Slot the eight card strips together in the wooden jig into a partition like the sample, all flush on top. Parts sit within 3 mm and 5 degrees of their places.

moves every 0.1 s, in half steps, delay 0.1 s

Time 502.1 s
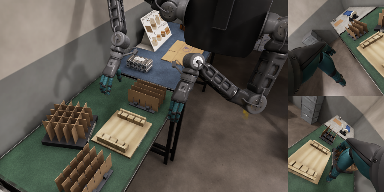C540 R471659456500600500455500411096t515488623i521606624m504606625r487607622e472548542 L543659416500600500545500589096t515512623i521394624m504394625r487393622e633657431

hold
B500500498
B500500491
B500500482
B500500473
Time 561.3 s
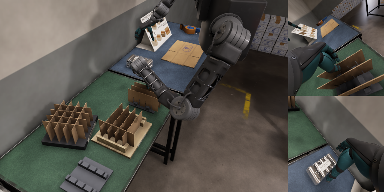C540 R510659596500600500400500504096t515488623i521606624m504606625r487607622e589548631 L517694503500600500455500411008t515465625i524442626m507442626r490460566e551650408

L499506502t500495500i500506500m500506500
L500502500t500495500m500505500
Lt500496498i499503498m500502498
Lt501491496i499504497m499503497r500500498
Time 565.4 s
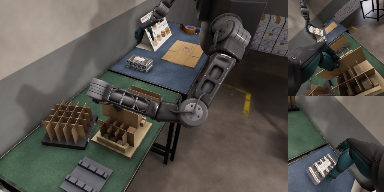C540 R510659596500600500400500504096t515488623i521606624m504606625r487607622e589548631 L479674428501600507456507411000t515459624i524447625m506447625r490458556e549631380

L500540500
L499530497
L500524500
L500518500
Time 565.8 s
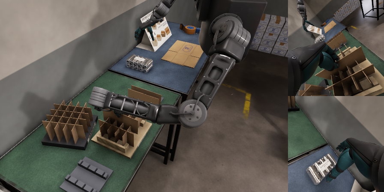C540 R510659596500600500400500504096t515488623i521606624m504606625r487607622e589548631 L479682428501600507456507411000t515459624i524447625m506447625r490458556e550633382

L500514500
L500508500
hold
hold
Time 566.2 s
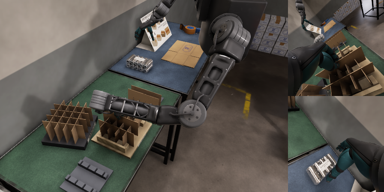C540 R510659596500600500400500504096t515488623i521606624m504606625r487607622e589548631 L479684428501600507456507411000t515459624i524447625m506447625r490458556e550633382

L500518500
L500538500
L502544501
L500536500
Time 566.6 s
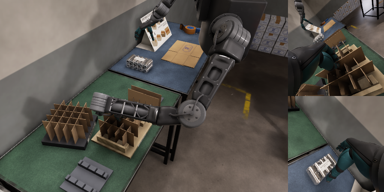C540 R510659596500600500400500504096t515488623i521606624m504606625r487607622e589548631 L480690428501600507456507411000t515459624i524447625m506447625r490458556e550635384

L500524500
L499514502
L500506500
L498502499
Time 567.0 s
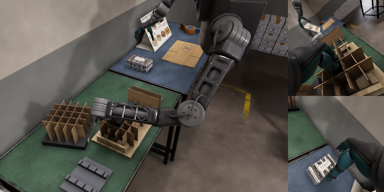C540 R510659596500600500400500504096t515488623i521606624m504606625r487607622e589548631 L480694429501600507456507411000t515459624i524447625m506447625r490458556e550636385

hold
hold
Lt501493497i498505498m500504498r500499500
L500500500t500498499i499502499m500501499
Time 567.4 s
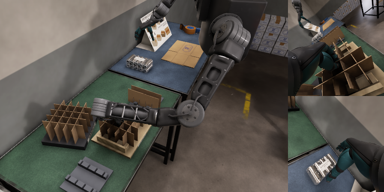C540 R510659596500600500400500504096t515488623i521606624m504606625r487607622e589548631 L479694428501600507456507411000t515459624i524447625m506447625r490458556e550636385

Lt500501500i500499500m500499500r500501500
Lt500503500i501496500m500496500r500501500
Lt500505500i501495500m500495500
Lt500507500i500493500m500494500r500501504
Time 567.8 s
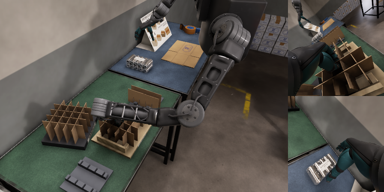C540 R510659596500600500400500504096t515488623i521606624m504606625r487607622e589548631 L479694428501600507456507411004t515463624i524444625m506443625r490458556e550636385

Lt500505500i500495500r500501507
L500490500r500501508
L500470500
L506450513r500500503
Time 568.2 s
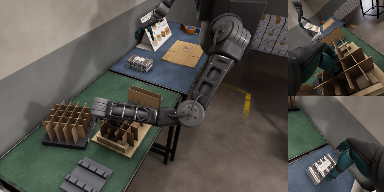C540 R510659596500600500400500504096t515488623i521606624m504606625r487607622e589548631 L480690429501600507456506411014t515467624i524439625m506439625r490459564e550635384

L518436535r500500502
L533442561498500499500i499500500
L542466583
L548488596498500499500
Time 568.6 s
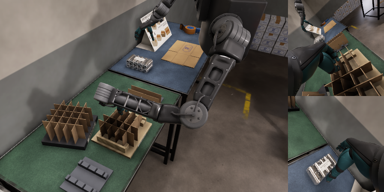C540 R510659596500600500400500504096t515488623i521606624m504606625r487607622e589548631 L485680440500600506456505410014t515467624i524439625m506439625r490460566e552635383

L551498601498500499500
L549502600498500499500
L549502600498502499500
L549502600497502501500
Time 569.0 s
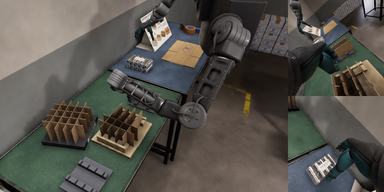C540 R510659596500600500400500504096t515488623i521606624m504606625r487607622e589548631 L496680462501600503455503411014t515467624i523439625m506439625r490459566e553641388

L551500601
L552500599498500499500
L550504598498500499500
L545510588497500501500
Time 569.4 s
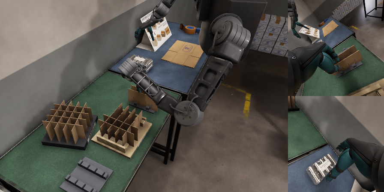C540 R510659596500600500400500504096t515488623i521606624m504606625r487607622e589548631 L507681484500600501455501411014t515467624i523439625m506439625r490459566e551646398

L536520569
L524524544
L510522520
L503516505
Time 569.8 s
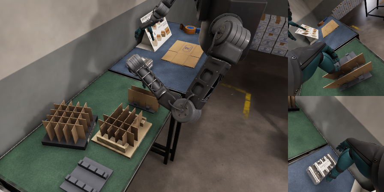C540 R510659596500600500400500504096t515488623i521606624m504606625r487607622e589548631 L513685494500600500455500411014t515467624i523439625m506439625r490459566e552649404

hold
hold
hold
L498510499
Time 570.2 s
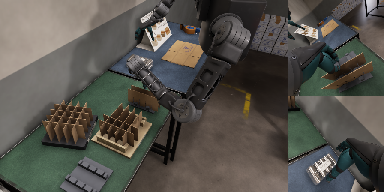C540 R510659596500600500400500504096t515488623i521606624m504606625r487607622e589548631 L513686494500600501455500411014t515467624i523439625m506439625r490459566e552649404

L498522499498500499500
L501536498
L501540498t500497500i500504500m500504500
L501532498
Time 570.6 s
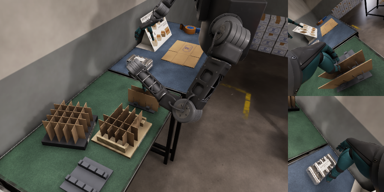C540 R510659596500600500400500504096t515488623i521606624m504606625r487607622e589548631 L513694494500600500455500411011t515466624i523441625m506441625r490459566e553650404

L500518500i500504500m500505500
Lt500497500i500504500m500505500
Li500504500m500505500
Lt500497500i500504500m500505500
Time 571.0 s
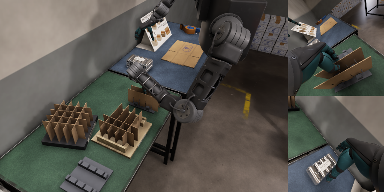C540 R510659596500600500400500504096t515488623i521606624m504606625r487607622e589548631 L513695494500600500455500411002t515463624i523446625m506447625r490459566e554650405

Lt500497500i500505500
Lt500500501i500503500m500501500
L500494500t501497499i500501499m500502499
L500486500t501492497i499501498m499504497r500500497
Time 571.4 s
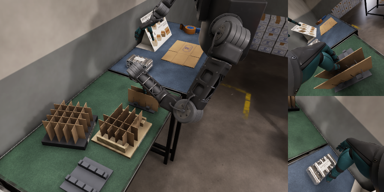C540 R510659596500600500400500504096t515488623i521606624m504606625r487607622e589548631 L513694494500600500455500411000t515463624i524448625m506448625r490459566e554650405

L500474500t501489496i499502498m499505497
L500464500i499503499r500500497
L500450500i499504499m500506498r500500497
L500438500
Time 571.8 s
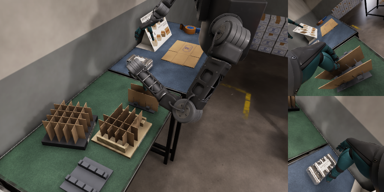C540 R510659596500600500400500504096t515488623i521606624m504606625r487607622e589548631 L513687494500600500455500411000t515461624i523447625m506449625r490459562e552649404

L499428502i499505498r500500497
L500418500r500500497
L496408494
L489406482r500499497
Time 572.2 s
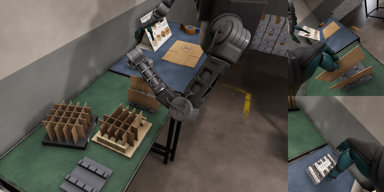C540 R510659596500600500400500504096t515488623i521606624m504606625r487607622e589548631 L512669494500600500455500411000t515461624i523448625m506449625r490459558e547646403

L474430451501500498500
L460462424503500499500
L455486407503500499500i499504499m499505497r500499499
L453496405503500497500
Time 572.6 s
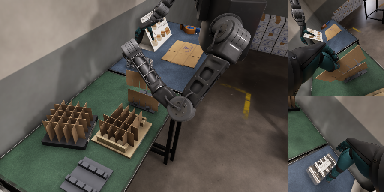C540 R510659596500600500400500504096t515488623i521606624m504606625r487607622e589548631 L505659479500600501455501411000t515461624i523448625m506449625r490458556e545641395

L452500404
L452502404
L452502404503500499500
L451500406
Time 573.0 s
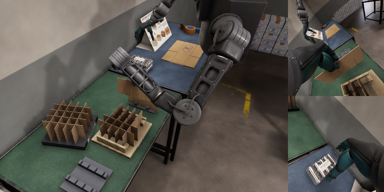C540 R510659596500600500400500504096t515488623i521606624m504606625r487607622e589548631 L495659459502600504455504411000t515461624i523448625m506449625r490458556e548635386

L453502407
L453506411501500498500
L466516432
L478526457500500500500
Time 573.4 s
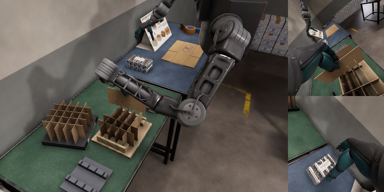C540 R510659596500600500400500504096t515488623i521606624m504606625r487607622e589548631 L485661440503600505455506411000t515461624i523448625m506449625r490458556e548631382

L492528480
L497520495
L500510500
L499504502t499491497r500499500
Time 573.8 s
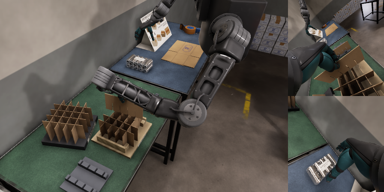C540 R510659596500600500400500504096t515488623i521606624m504606625r487607622e589548631 L484665438503600505455506411000t515461624i523448625m506449625r490458556e549632381

hold
hold
hold
L500504500503506499500
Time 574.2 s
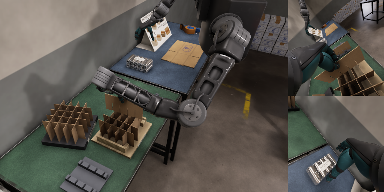C540 R510659596500600500400500504096t515488623i521606624m504606625r487607622e589548631 L484665438503600505455505411000t515461624i523448625m506449625r490457556e549632382

L499508502504512499500
L499510502505514497500
L499512502503514497500
L500516500e492494499
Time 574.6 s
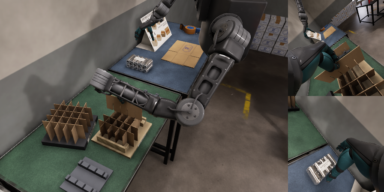C540 R510659596500600500400500504096t515488623i521606624m504606625r487607622e589548631 L484668438505600508446509416000t515461624i523448625m506449625r490457556e547632384

L500524500e498492493
L501538498e503500497
L500548500
L500548500
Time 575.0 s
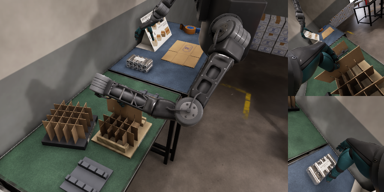C540 R510659596500600500400500504096t515488623i521606624m504606625r487607622e589548631 L484675438505600508446509416000t515461624i523448625m506449625r490457556e547632383

L500542500
L500532500
L500522500
L500518500
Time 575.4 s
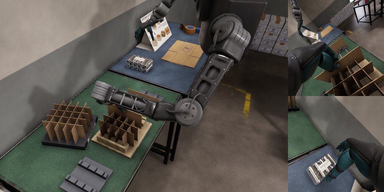C540 R510659596500600500400500504096t515488623i521606624m504606625r487607622e589547631 L484682438505600508446509416000t515461624i523448625m506449625r490457556e547634385

L500514500
L500508500
hold
hold
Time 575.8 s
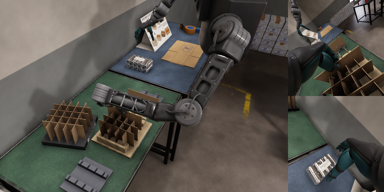C540 R510659596500600500400500504096t515488623i521606624m504606625r487607622e589548631 L484684438505600507446509416000t515461624i523448625m506449625r490457556e547634385

hold
L500518500
L500538500
L502544501
L500536500
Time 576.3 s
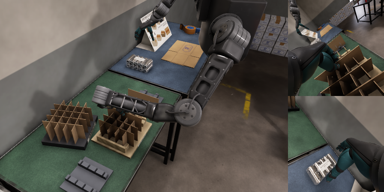C540 R510659596500600500400500504096t515488623i521606624m504606625r487607622e589548631 L484689438505600507446509416000t515461624i523448625m506449625r490457556e548636387

L500524500
L500514500
hold
L500502500
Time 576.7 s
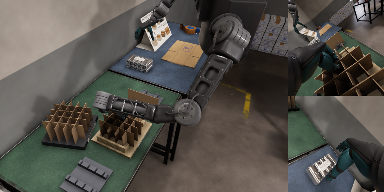C540 R510659596500600500400500504096t515488623i521606624m504606625r487607622e589548631 L484694438505600507446509416000t515461624i523448625m506449625r490457556e548637388

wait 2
Lt499495498i500502499m500502499
L500498500t500499500i500500501m500501500
Lt500502500i500498500m500498500
Lt500504500i500496500m500496500
Lt500506500i500492500m500490500r500501502
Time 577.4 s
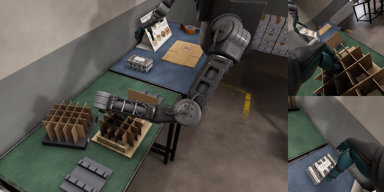C540 R510659596500600500400500504096t515488623i521606624m504606625r487607622e589548631 L484694438505600507446509416004t515464624i523445625m506446625r490457556e548637388

Li500493500m500492500r500502506
Lt500502500r500503507
L498494499r500502506
L500478500r500501504
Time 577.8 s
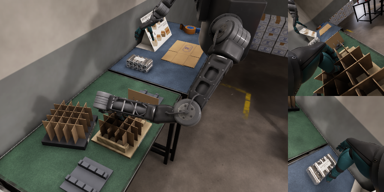C540 R510659596500600500400500504096t515488623i521606624m504606625r487607622e589548631 L484694438505600507446509416014t515468624i523439625m506439625r490460563e548637388

L502458507r500500503
L511440523
L521438545497498501500
L534460568497496501500
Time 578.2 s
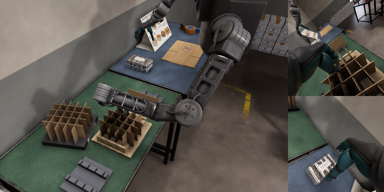C540 R510659596500600500400500504096t515488623i521606624m504606625r487607622e589548631 L486682443504600506447508416014t515468624i523439625m506439625r490460566e548635385

L544484584497494501500
L548498590495494503500
L548500592495494503500
L546500591497494501500
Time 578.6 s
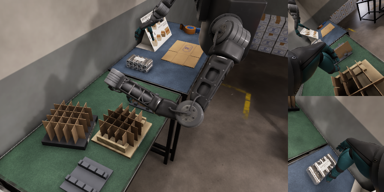C540 R510659596500600500400500504096t515488623i521606624m504606625r487607622e589548631 L496680462502600503450504413014t515468624i523439625m506439625r490460566e551639389

L546502591497494501500
L545508588497494503500
L540514578497496503500
L529520558
